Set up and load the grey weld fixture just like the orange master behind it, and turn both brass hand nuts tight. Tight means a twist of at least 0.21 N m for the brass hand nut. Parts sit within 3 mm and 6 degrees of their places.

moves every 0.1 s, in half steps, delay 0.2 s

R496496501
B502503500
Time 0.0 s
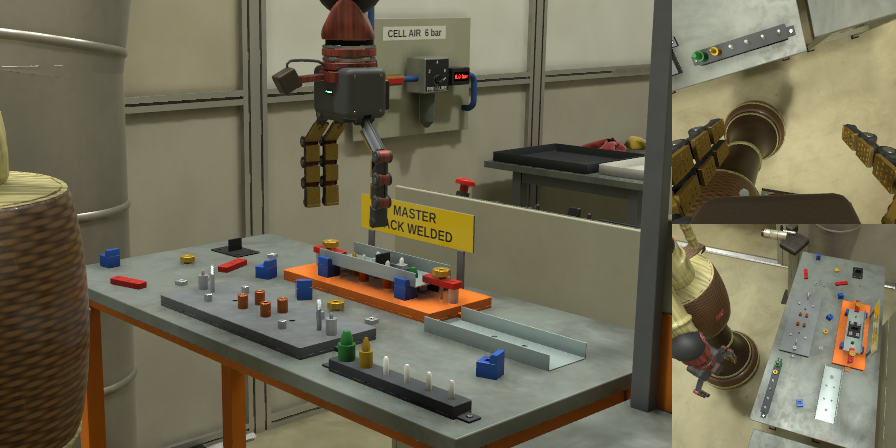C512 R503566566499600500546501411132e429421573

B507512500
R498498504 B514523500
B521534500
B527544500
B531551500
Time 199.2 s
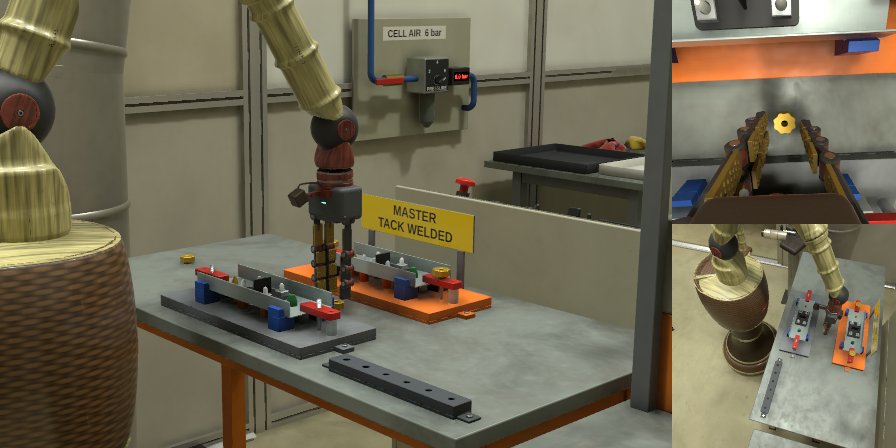C512 R498624706500600500565501424040e444470675

R499514498
R501528497
R501530497
R502518499
R499506498
hold
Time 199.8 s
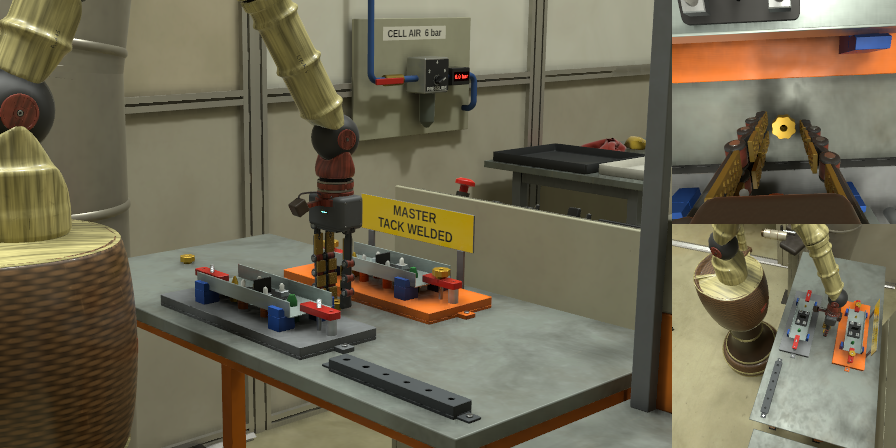C512 R499630706499600500565501424040e446474676

hold
hold
R499498498500498500481
hold
hold
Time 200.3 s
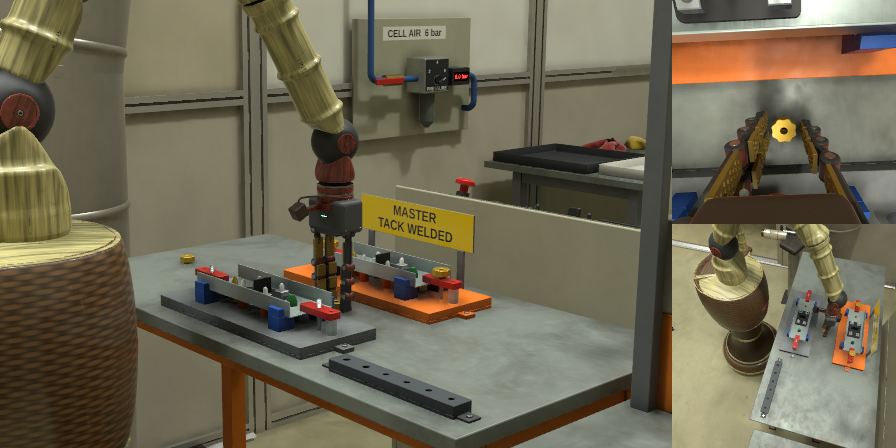C512 R498630706500600500565501424040e446474676

hold
hold
hold
hold
hold
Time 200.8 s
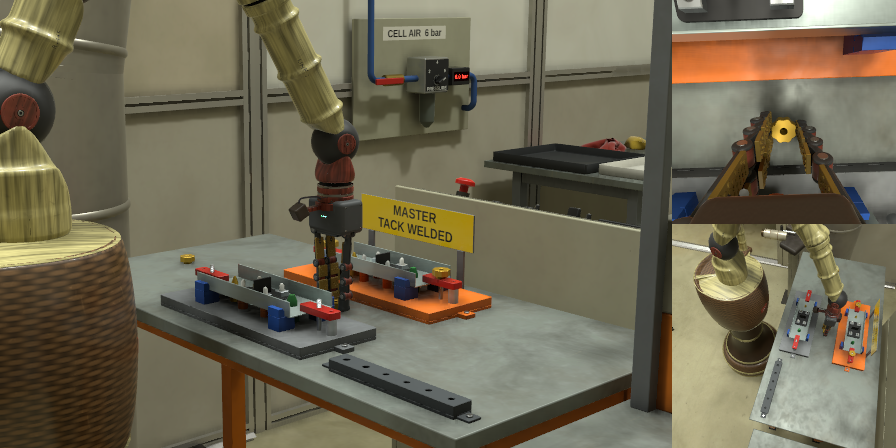C512 R498630707500600500565500424029e446474676

R501492497
R501472497
R501448497
R501436497
R498440497
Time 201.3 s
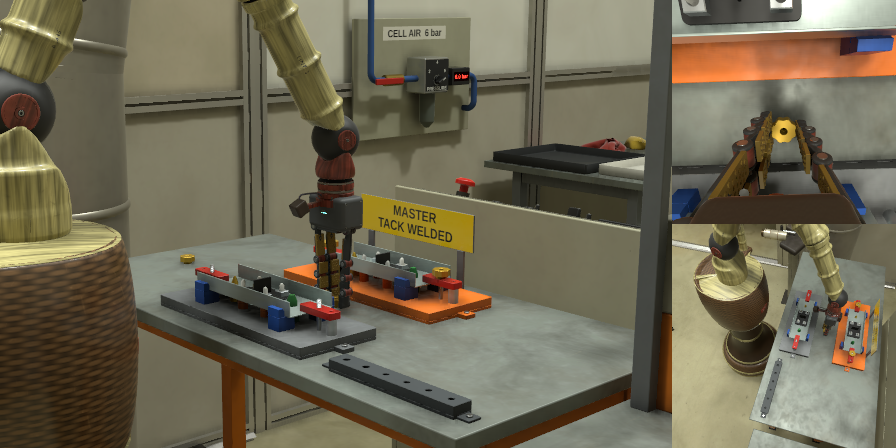C512 R499626707500600500565500424029e444471675

R499456498499502503490
R501472497
hold
R501494497
R499496498
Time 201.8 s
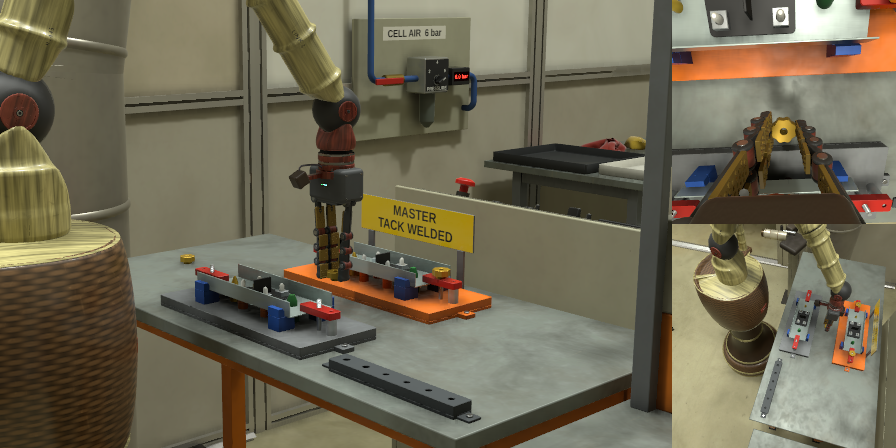C512 R499616706499600500565501424029e441466673

hold
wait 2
R494474466502484499500
R490452435502468499500
R486440415502446499500
R486446415499428498500
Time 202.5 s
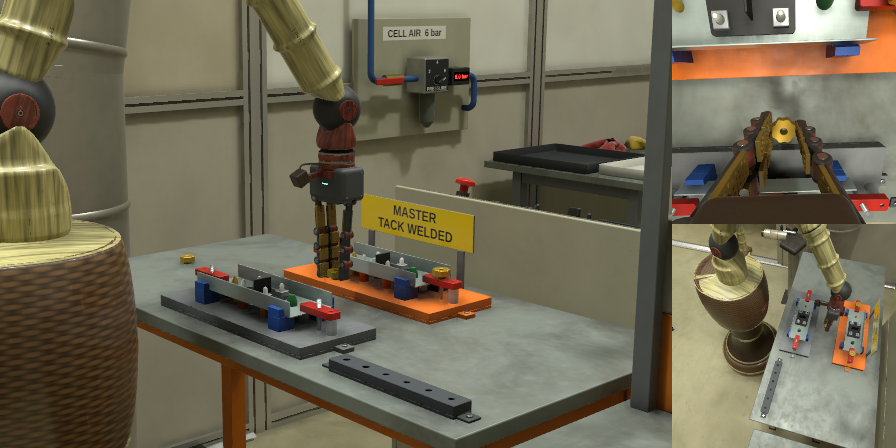C512 R498614703499600500570501429028e438461668

R487460417499418498500
R488472414497416499500
R486488411498416501500
R486496408500418500500
R486508408500428500500
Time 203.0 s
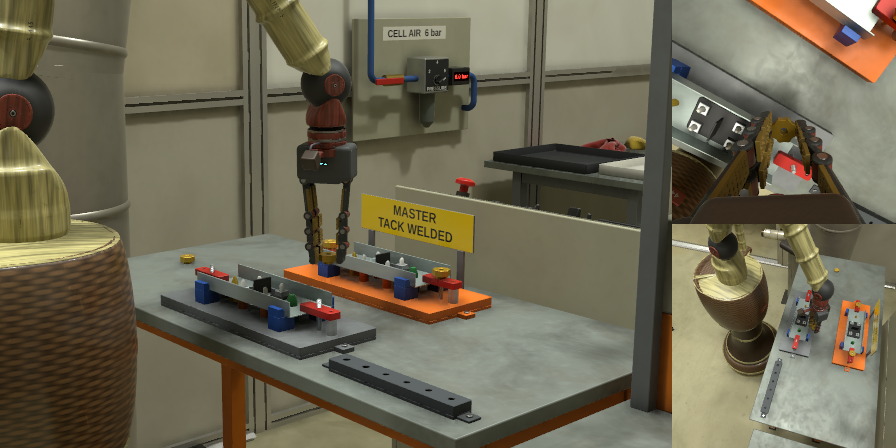C512 R495603681500600501599500487028e430453655

R485514414499442498500
R490524439497464499500
R494530466
R497526488498496501500
R499514498
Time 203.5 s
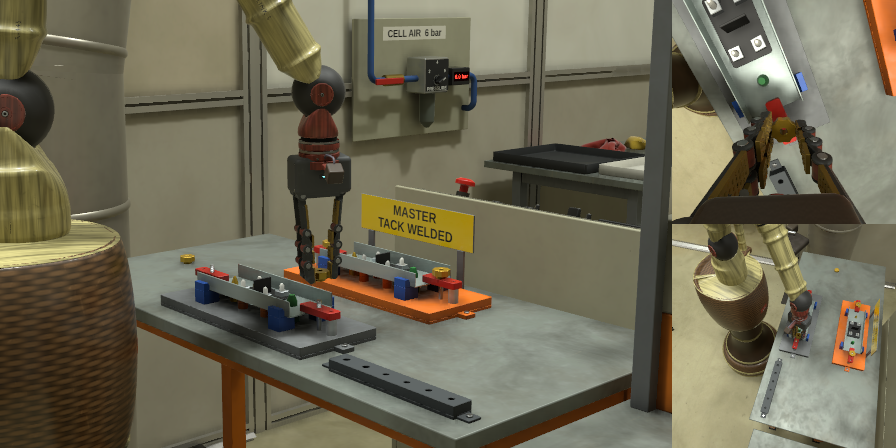C512 R492607662500600502593500536028e432454647

hold
hold
hold
hold
hold
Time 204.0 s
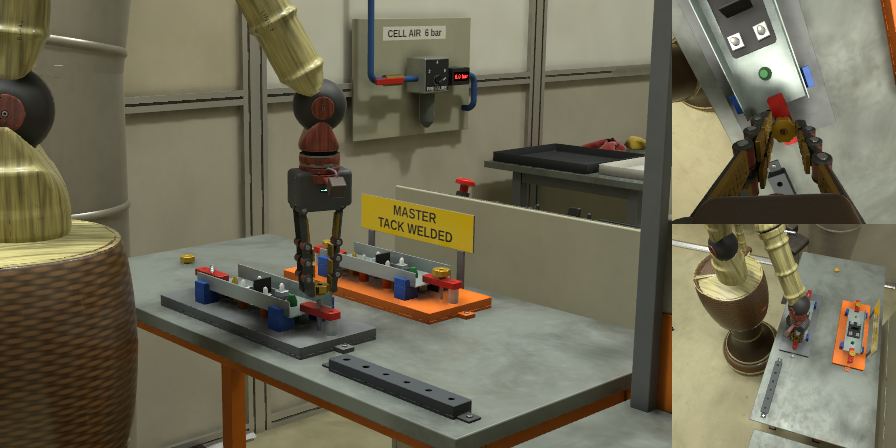C512 R492610661499600501593500537028e433455647

R498498501
hold
hold
hold
R497502499499500498500
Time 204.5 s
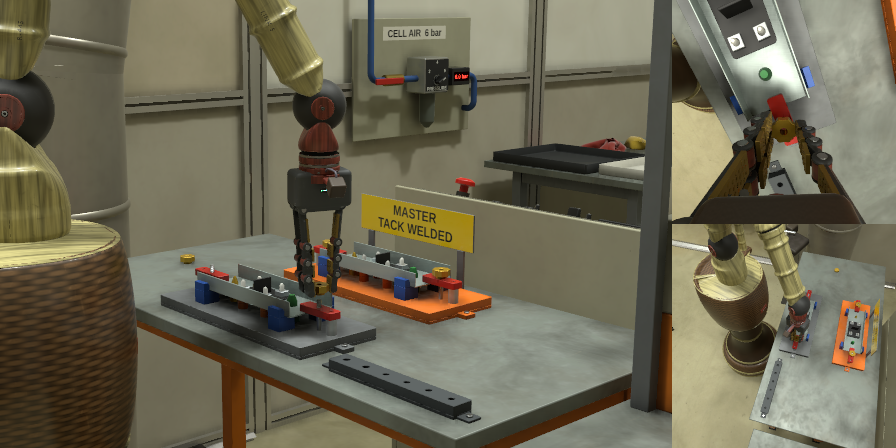C512 R492611661499600501593500537028e433455648

R497508499497500499500
R498510501497500499500
R500508500
R499506498
R497504499
R497506499
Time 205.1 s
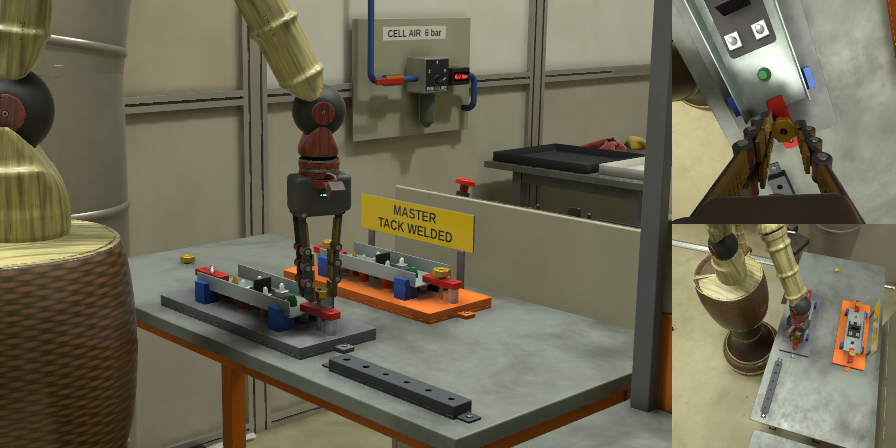C512 R492613661500600500593500537028e435456649

R497506499500508500500
R499504498500546500500
R499500498500586500500
R497500499500610500500
R497500499500616500500
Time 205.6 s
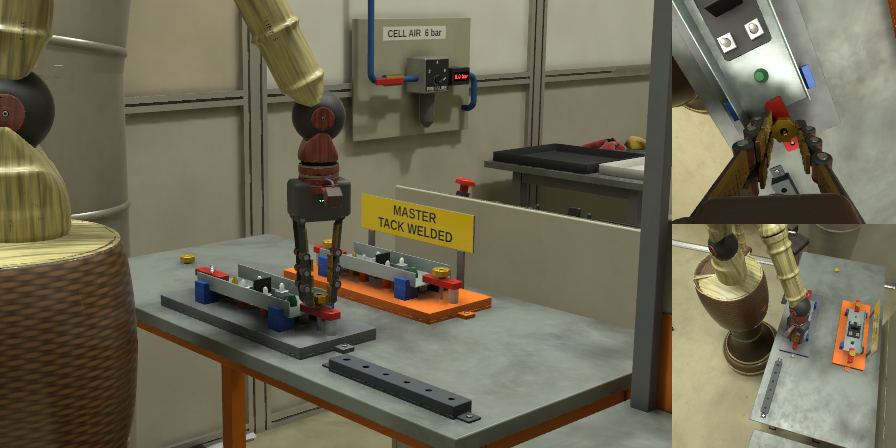C512 R492615661500600500599500517028e436457649

R497500499500616500500
R497500499500614500500
R497500499500614500500
R497500499500616500500
R496500498500616500500
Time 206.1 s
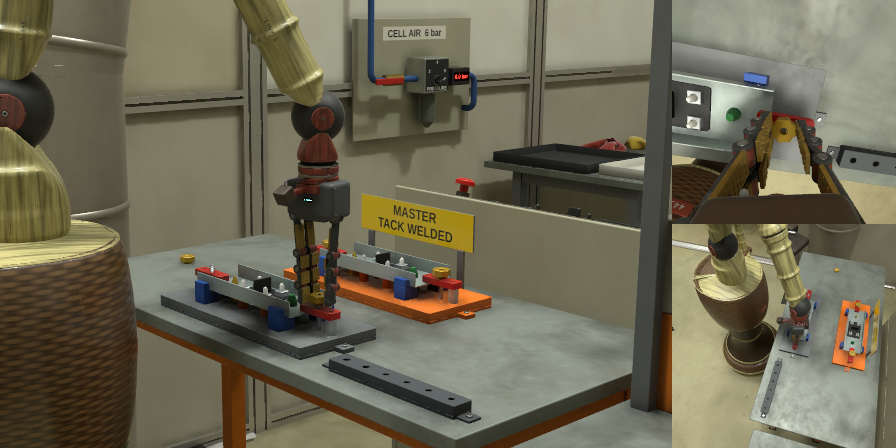C512 R492615661499600500566500425028e436457649

R496500498500616500500
R497500499500616500500
R496500501500616500500
R496500501500616500500
R496500501500616500500
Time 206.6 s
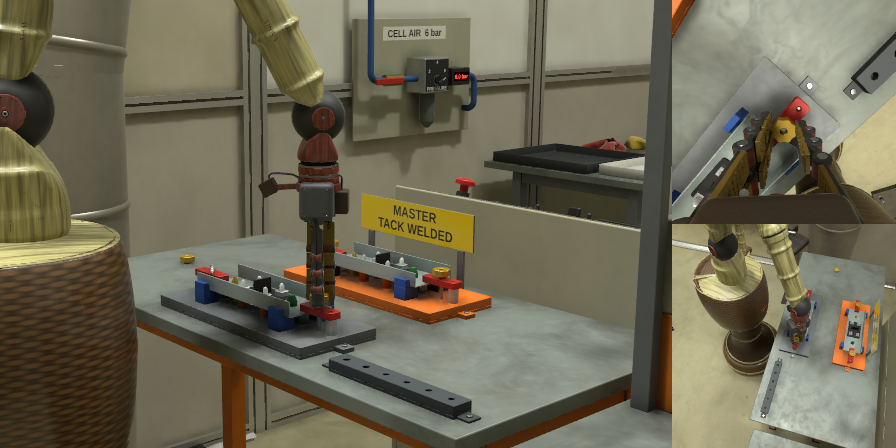C512 R492615661500600500470500405028e436457649

R497500499498616501500
R497500499498616501500
R497500499500616500500
R497500499500614500500
R498500501500614500500
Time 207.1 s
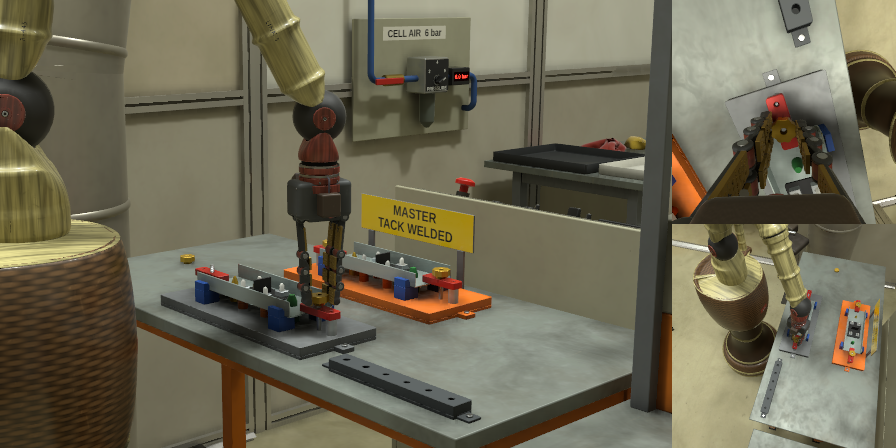C512 R491615661500600500403500477028e436458649

R498500501500616500500
R498500501500616500500
R498500501500608500500
R498500501500570500500
R498500501500530500500
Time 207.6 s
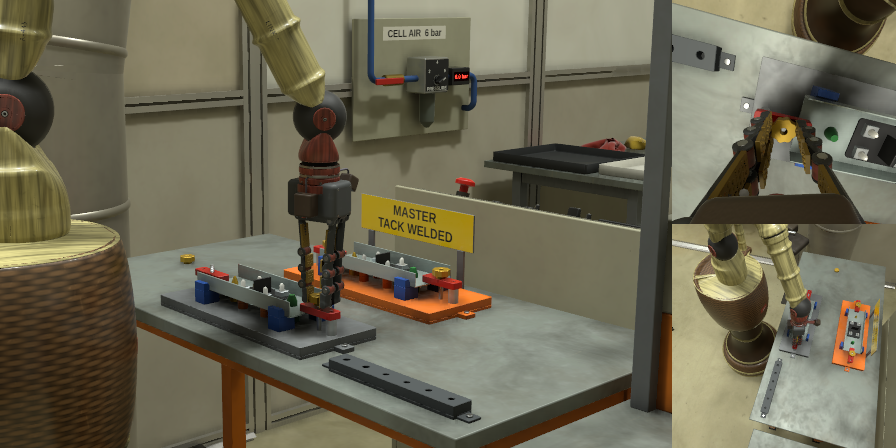C512 R491615661500600500429500570028e436458649

hold
hold
R497500499500500500515
R497500499500500500511
hold
hold
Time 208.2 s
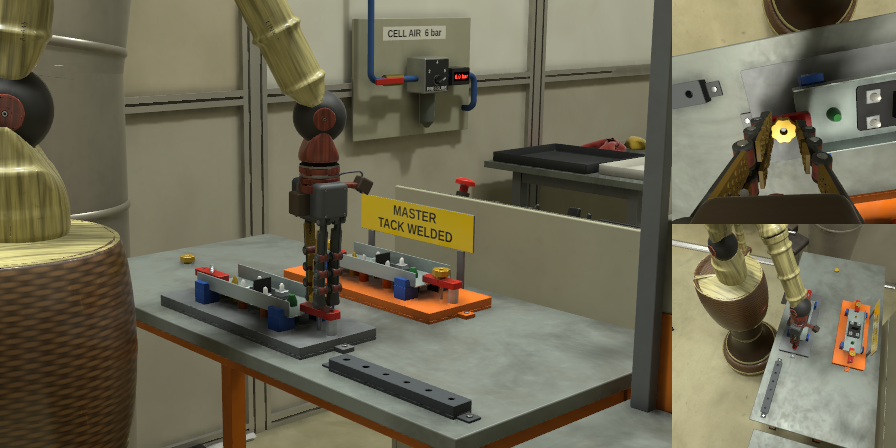C512 R491615661500600500446501584028e436458649

hold
hold
R499496498502492499500
R499496498500452500500
R497496499500410500500
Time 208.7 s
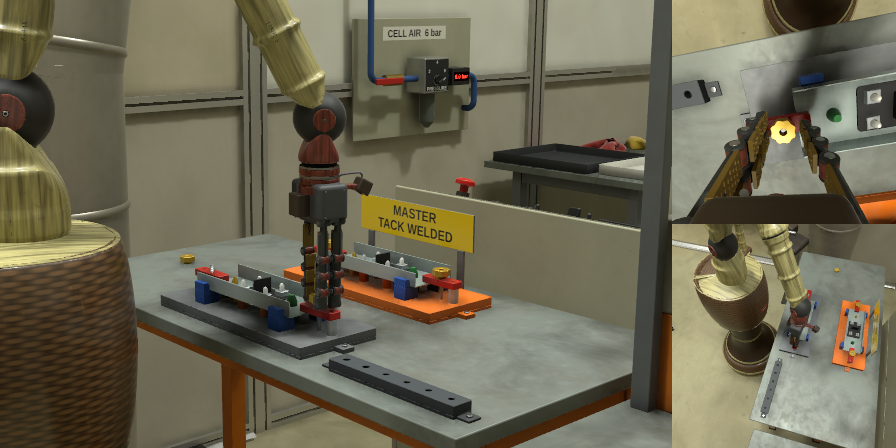C512 R491615661500600500446500584040e436458649

R498498501500388500500
R497498499501384502500
R499498498501382502500
R499496498500382500500
R499496498500382500500
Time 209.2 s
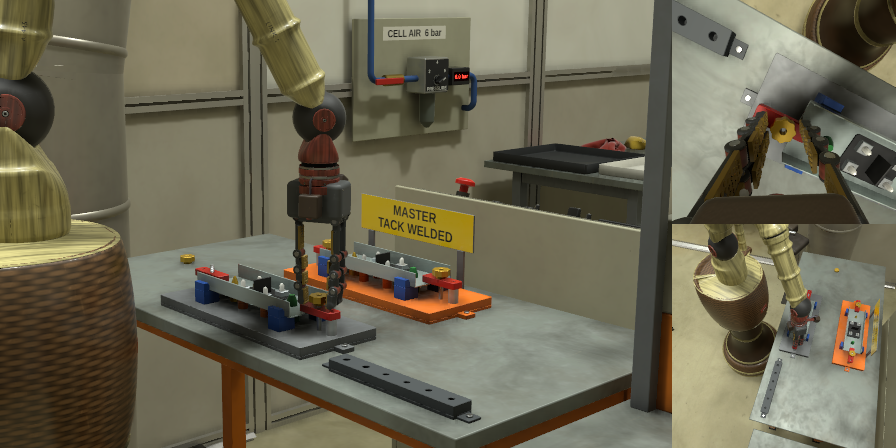C512 R491615661499600500401499515040e436458649

R499496498500382500500
R499498498500382500500
R497498499500382500500
R497498499500382500500
R499496498500384500500
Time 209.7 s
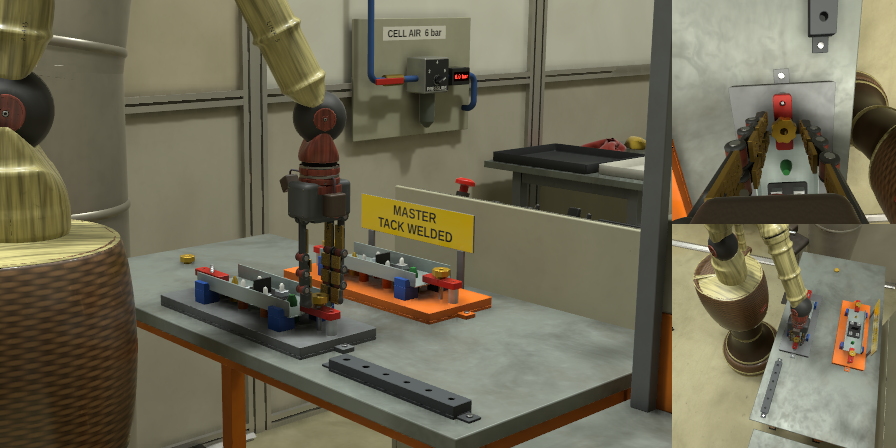C512 R492615661500600500439500421040e436458650

R499498498501384502500
R497498499501382502500
R497498499500382500500
R499496498502382499500
R499496498502382499500
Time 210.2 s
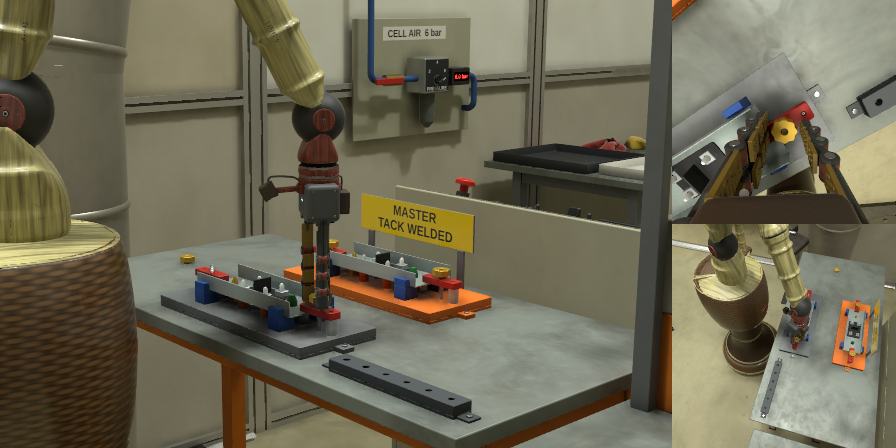C512 R492616661499600500539500408040e436457650

R499498498500382500500
R497498499500384500500
R498498501500384500500
R497496499500382500500
R497496499500382500500
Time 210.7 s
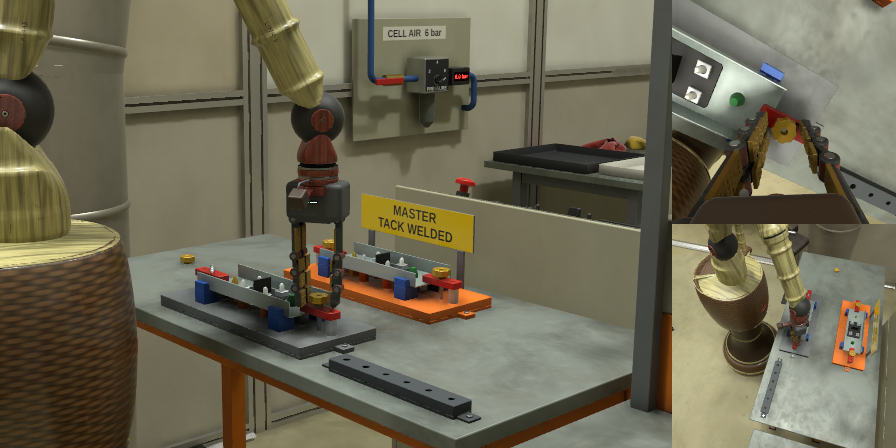C512 R492615661499600500599501488040e436457649

R497496499502382499500
R499496498502382499500
R499498498500382500500
R499498498500390500500
R497498499500430500500
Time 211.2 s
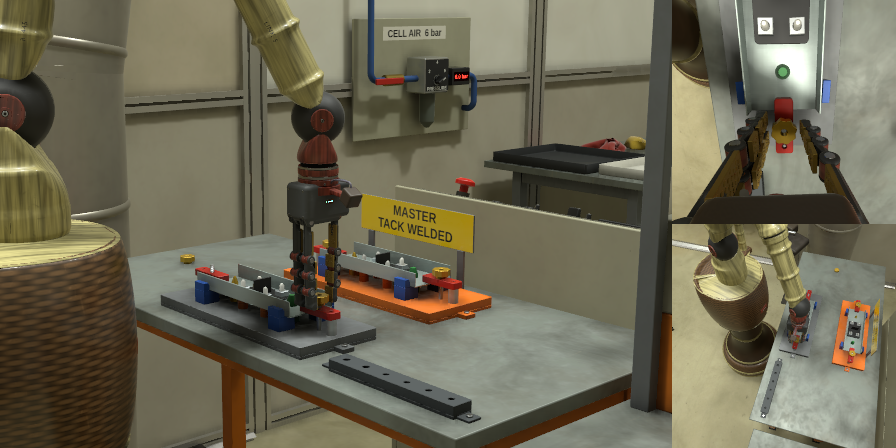C512 R492615661500600500559500581040e436457649

hold
R497496499500496500500
hold
hold
R497498499500500500481
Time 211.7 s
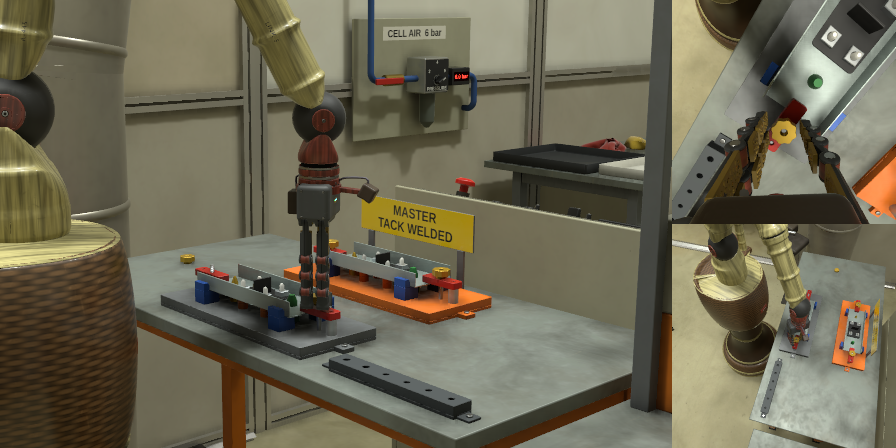C512 R491615661500600500521500598040e436458649

hold
hold
R499496498
hold
hold
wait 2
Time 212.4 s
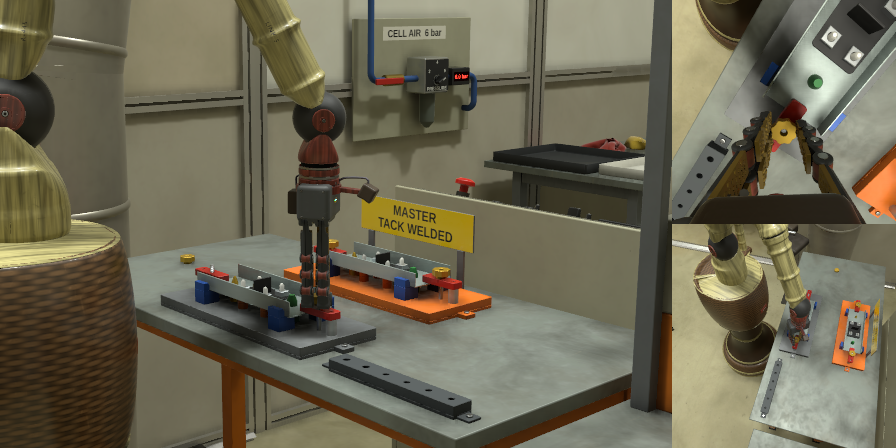C512 R491615661500600500521500598029e436458649

R499496498502508499500
R499496498500548500500
R499498498500590500500
R499496498500612500500
R499496498499616498500
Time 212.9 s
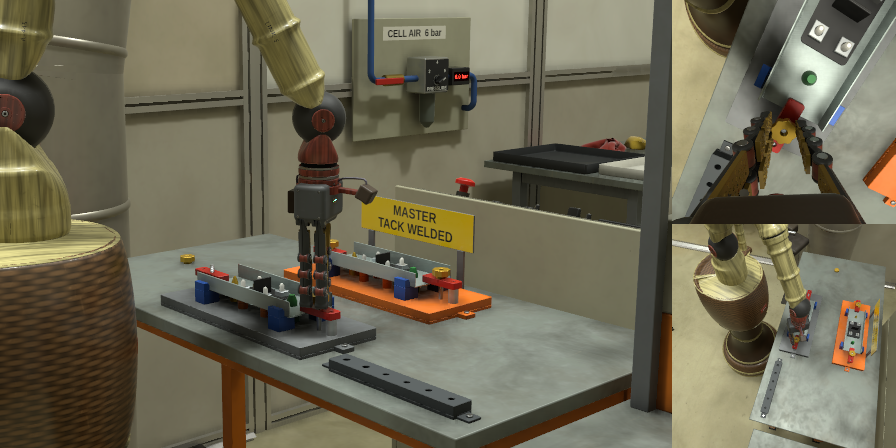C512 R491615662500600500551500586029e436457649

R499496498499618498500
R499496498500618500500
R499496498500618500500
R499496498500618500500
R499496498500618500500
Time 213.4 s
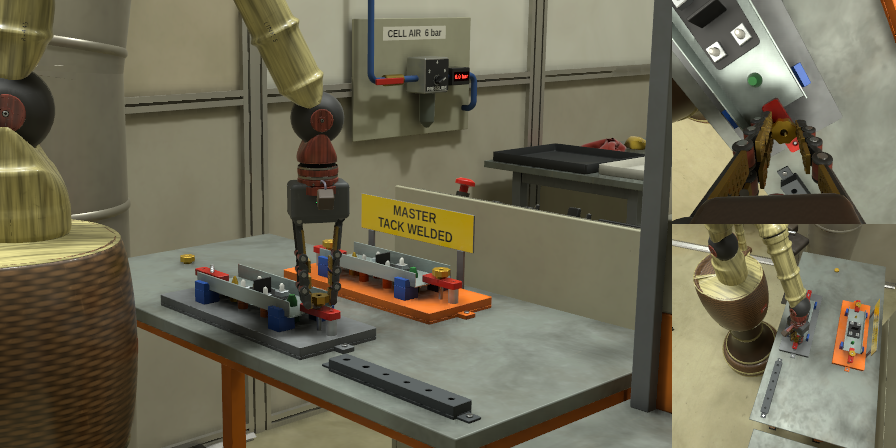C512 R492615661500600500600500499029e436457649

R497496499500618500500
R496496498500618500500
R496496498500618500500
R496496498500618500500
R496496498500616500500
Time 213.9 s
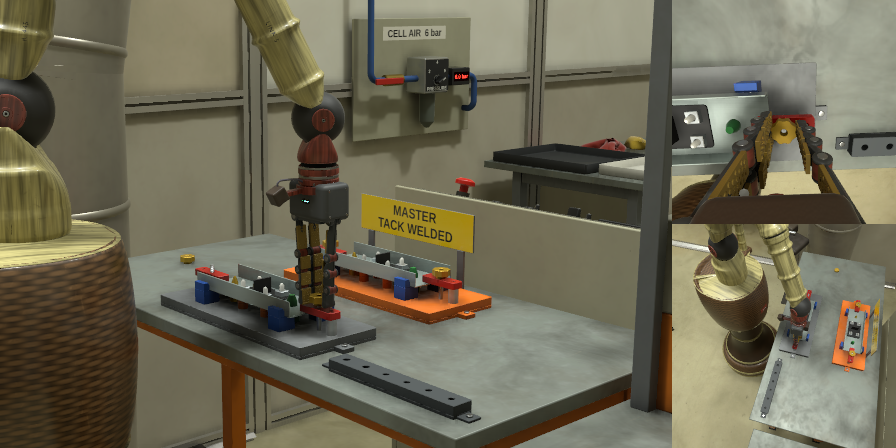C512 R492615661500600500548500412029e436457649

R496496498500616500500
R497496499500618500500
R497496499500618500500
R497496499500618500500
R497496499500618500500
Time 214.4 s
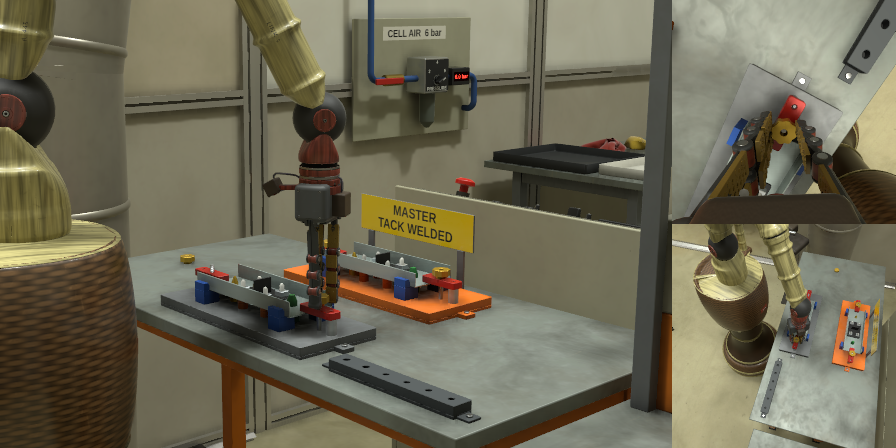C512 R492616661500600500447500415029e436458649

R496496501500618500500
R498496501500618500500
R498496501500618500500
R498496501500618500500
R498496501500618500500
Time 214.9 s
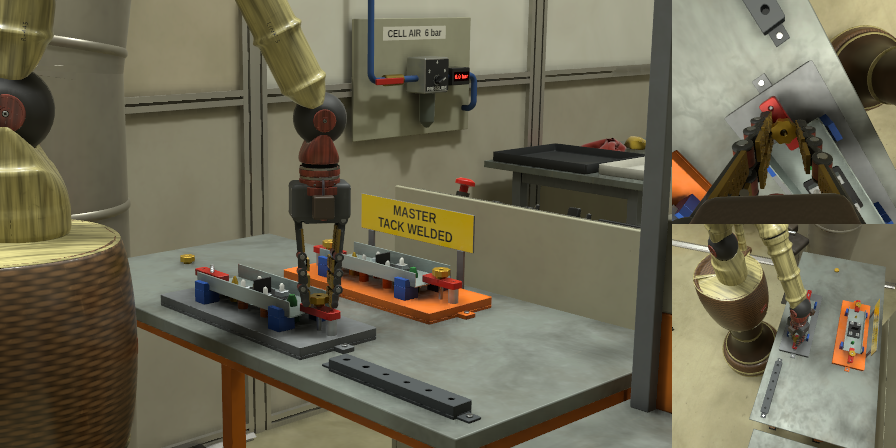C512 R491616661500600500400500504029e437458649

R498496501500616500500
R498496501500608500500
R498496501500570500500
R500496500500528500500
hold
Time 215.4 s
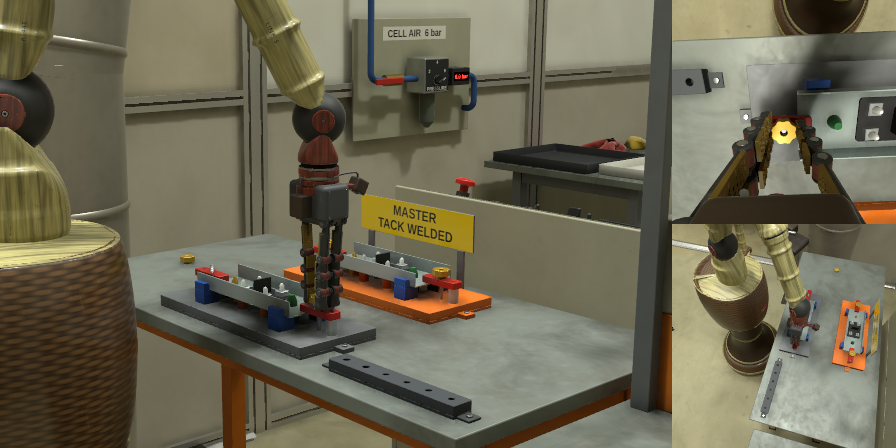C512 R491616661500600500443500582029e437458649

R500496500500500500500
hold
R500496500500500500515
R500496500500500500511
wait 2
R497496499
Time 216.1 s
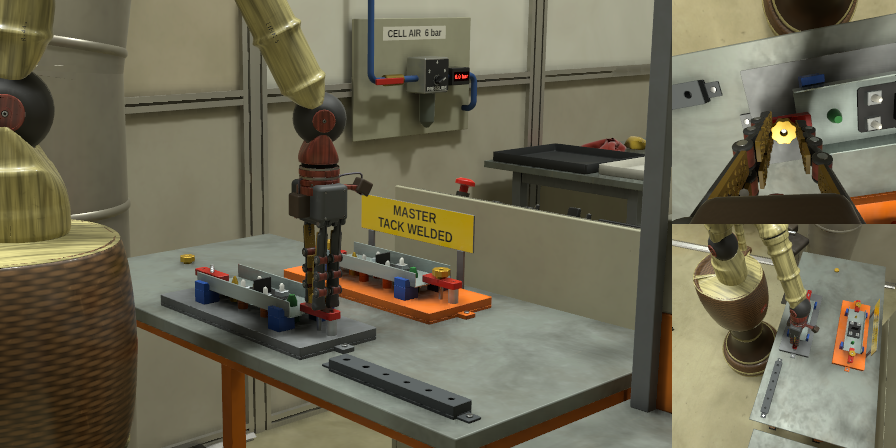C512 R491616661500600500446500584030e437458649

hold
R497496499500492500500
R497498499500452500500
R499498498500410500500
R499498498500388500500
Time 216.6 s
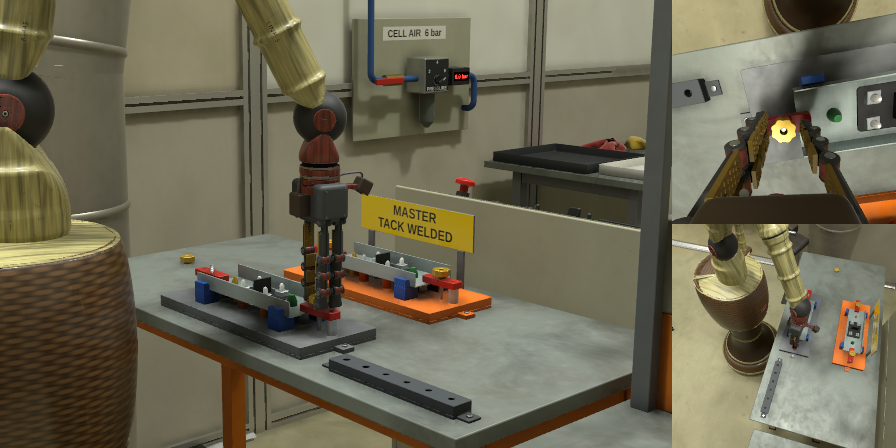C512 R491615661500600500441500581040e437458649

R497496499500382500500
R497496499500382500500
R497496499500382500500
R499498498501382502500
R499498498501382502500
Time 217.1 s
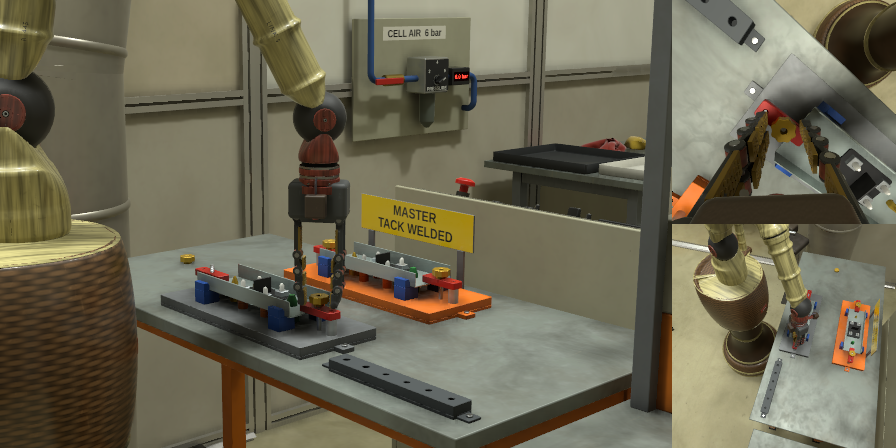C512 R491615661500600500400500493040e436458650

R499498498500384500500
R497496499500384500500
R497496499500382500500
R499496498500382500500
R499498498500382500500
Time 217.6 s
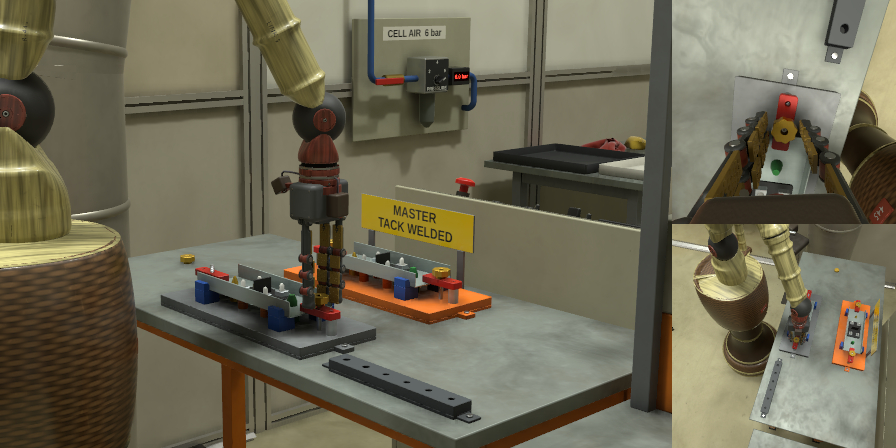C512 R492615661499600500457500410040e436457650

R499498498500382500500
R499498498500382500500
R499496498500384500500
R497496499500384500500
R497496499500382500500
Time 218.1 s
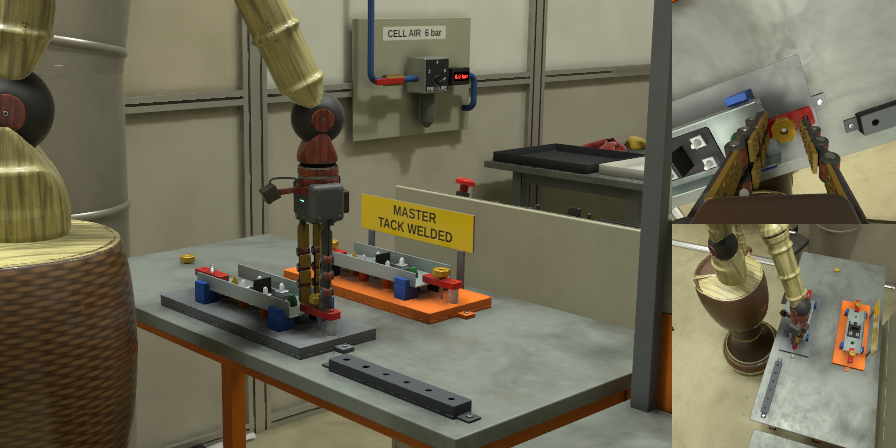C512 R492616661500600499558500418040e436457649

R500498500500382500500
R500498500500382500500
R500498500500382500500
R499496498500382500500
R497496499501384502500
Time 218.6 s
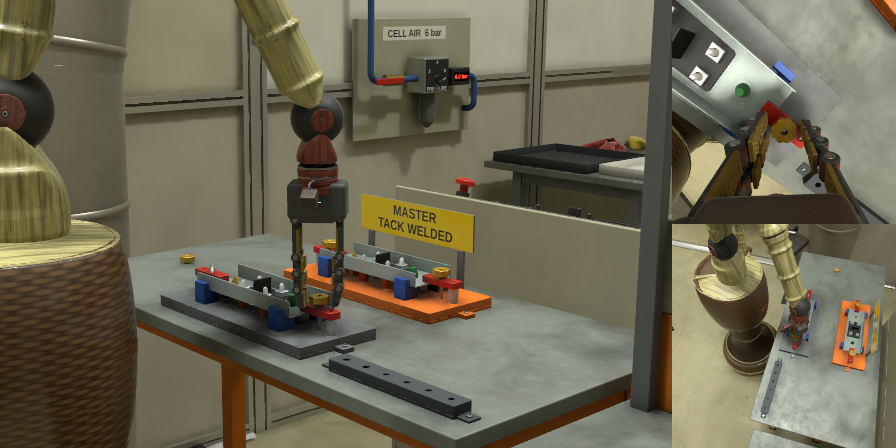C512 R492616661500600499599500510040e437457649

R497496499501384502500
R497496499502382499500
R497498499502390499500
R496498498500430500500
R499496498500472500500
